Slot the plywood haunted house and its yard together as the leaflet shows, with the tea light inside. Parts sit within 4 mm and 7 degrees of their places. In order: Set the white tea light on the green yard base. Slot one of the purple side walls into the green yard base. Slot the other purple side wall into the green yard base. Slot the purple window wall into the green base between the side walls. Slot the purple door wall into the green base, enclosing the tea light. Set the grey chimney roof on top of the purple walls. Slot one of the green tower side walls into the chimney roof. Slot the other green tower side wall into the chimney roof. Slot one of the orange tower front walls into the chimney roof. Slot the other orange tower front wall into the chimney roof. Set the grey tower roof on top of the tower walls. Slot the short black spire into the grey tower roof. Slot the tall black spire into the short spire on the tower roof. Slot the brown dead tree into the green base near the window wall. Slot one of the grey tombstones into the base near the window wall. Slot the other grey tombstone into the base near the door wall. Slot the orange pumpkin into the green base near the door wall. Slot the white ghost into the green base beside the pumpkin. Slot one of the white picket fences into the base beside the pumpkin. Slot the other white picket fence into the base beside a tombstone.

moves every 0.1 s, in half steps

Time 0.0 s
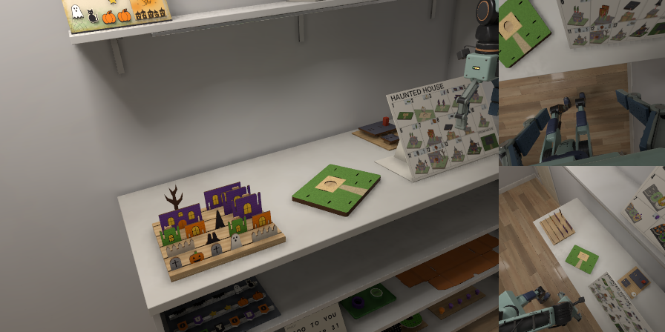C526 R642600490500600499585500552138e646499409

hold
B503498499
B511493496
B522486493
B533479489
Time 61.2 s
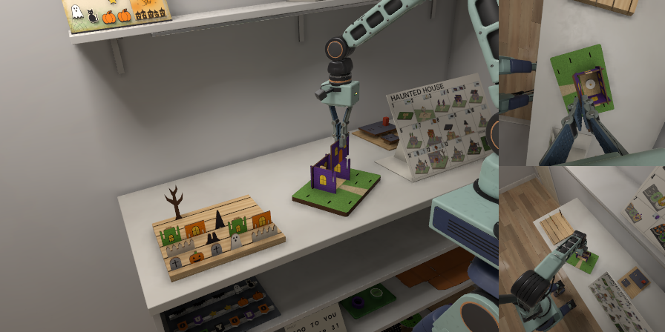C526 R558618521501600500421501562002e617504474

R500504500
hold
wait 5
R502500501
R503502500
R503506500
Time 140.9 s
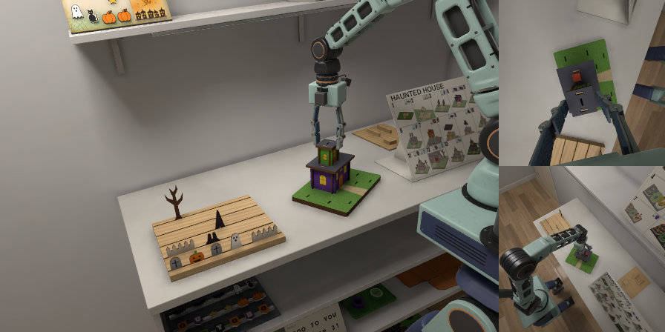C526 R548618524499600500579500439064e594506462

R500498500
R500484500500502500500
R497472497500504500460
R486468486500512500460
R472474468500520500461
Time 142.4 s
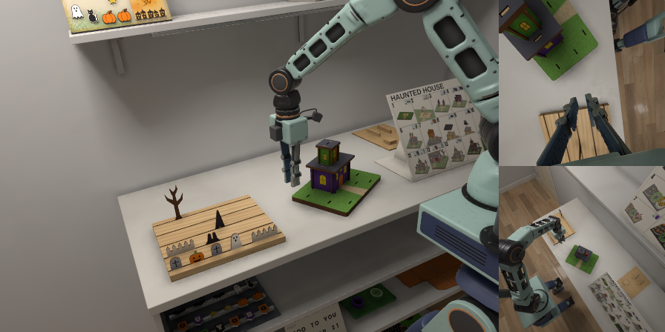C526 R515630486500600500546500411020e578510449

R483550480499514502500
R492530494502506501500
R500512500
hold
hold
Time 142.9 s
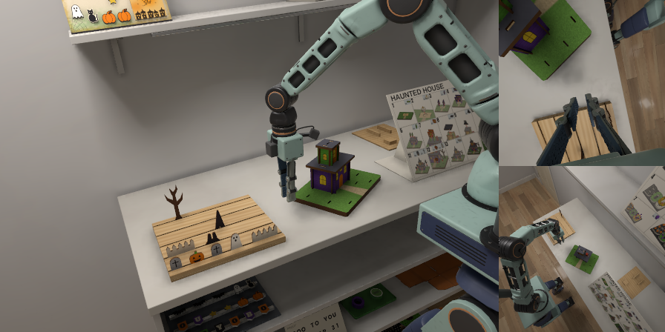C526 R513637483500600501540501408020e573513448

hold
B500501500
B500505500
B500510500
B500515500
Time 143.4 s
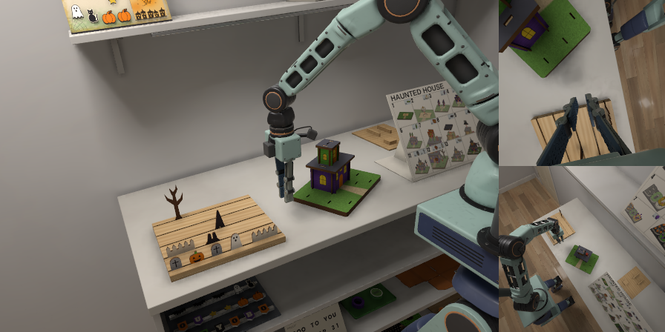C526 R510637482499600501540501408020e572513448

B500519500
B500523500
B501527500
B501530500
B500532500
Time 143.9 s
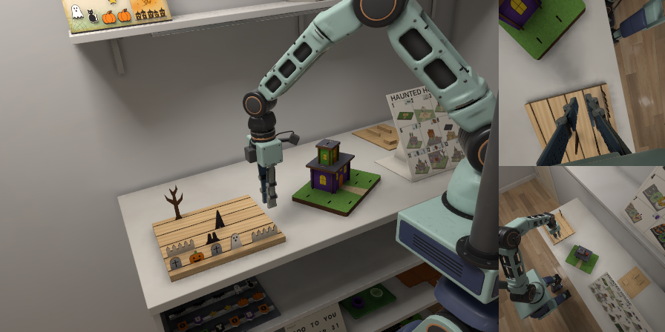C526 R497637477500600501540501408020e559513442

B500534500
B500536501
B500537501
B500537500
B501535500
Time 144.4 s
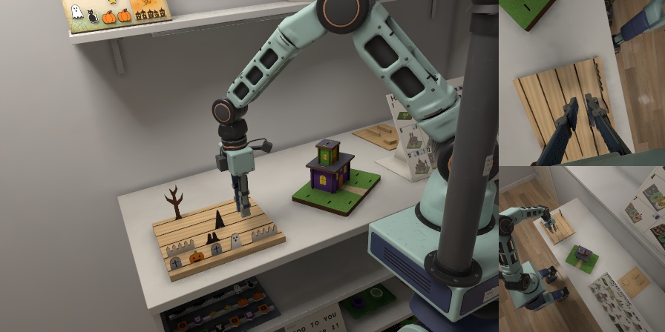C526 R479637468500600501540501408020e541513434

B501534500
B500532500
B500530500
B500527500
B501523500
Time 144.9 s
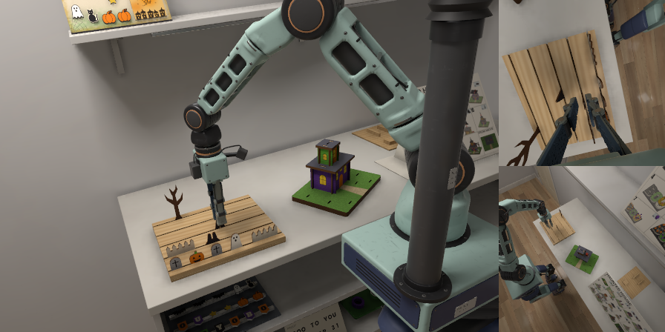C526 R464637461500600501540501408020e525513426

B500519500
B500515500
B500510500
B500505500
hold
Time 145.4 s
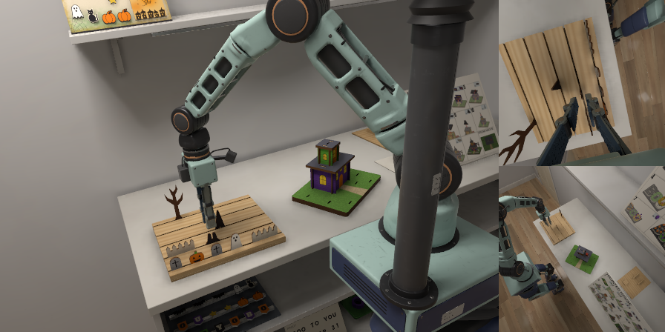C526 R458637459500600501540501408020e519513423

hold
hold
hold
R500510500
R499520502
R499522502499502502500
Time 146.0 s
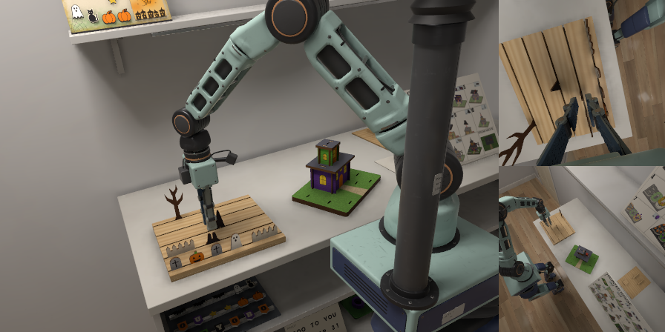C526 R458639459500600501540501408020e518514424

R499514502
R499508502
R500506500
R500504500
R500502500
